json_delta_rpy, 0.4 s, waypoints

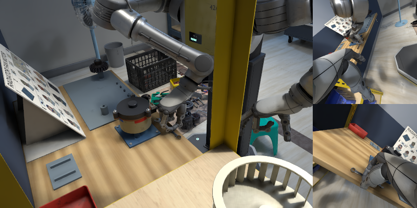R 449 117 0, 12 -1 -99, 96 -26 12, 0, tips 19 45 122, 20 57 122, 7 49 68, -11 47 61. L 330 369 52, 0 -1 -100, -47 88 0, 104, tips 9 10 133, 26 -112 134, 7 -112 135, -11 -43 71. Base. Camera 901 583 553, -53 -63 -56, -72 69 -8

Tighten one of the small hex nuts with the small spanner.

{"right": {"position": {"x": 0.7, "y": -0.1, "z": 0.9}, "rotation": {"roll": -0.2, "pitch": 0.1, "yaw": 0.0}, "thumb": {"thumb_x": 1.1, "thumb_y": 9.5, "thumb_z": -3.8}, "index": {"index_x": 1.0, "index_y": -6.9, "index_z": -2.8}, "middle": {"middle_x": 0.0, "middle_y": 0.0, "middle_z": -0.1}, "ring": {"ring_x": 0.0, "ring_y": -0.6, "ring_z": 0.7}}, "left": {"position": {"x": 0.1, "y": 0.0, "z": 0.0}, "grip": 0.99, "thumb": {"thumb_x": -0.4, "thumb_y": 0.2, "thumb_z": 0.6}, "index": {"index_x": 0.0, "index_y": -0.2, "index_z": 0.0}, "middle": {"middle_x": 0.4, "middle_y": -0.8, "middle_z": 0.4}, "ring": {"ring_x": 0.0, "ring_y": 0.0, "ring_z": 0.1}}}
